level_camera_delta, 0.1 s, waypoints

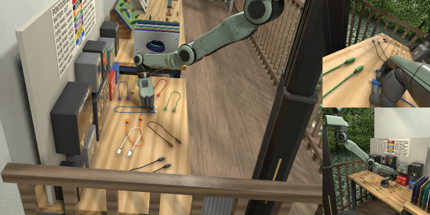R 3 960 1482, 17 98 1, 4 0 -100, 10, tips 22 35 129, 24 76 130, 8 52 90, -14 48 79. Base. Camera 964, 3 54 84, 100 -6 0

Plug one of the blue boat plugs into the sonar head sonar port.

R501504498500500500492t500505500i500492501m500500500r500500500 B501500500
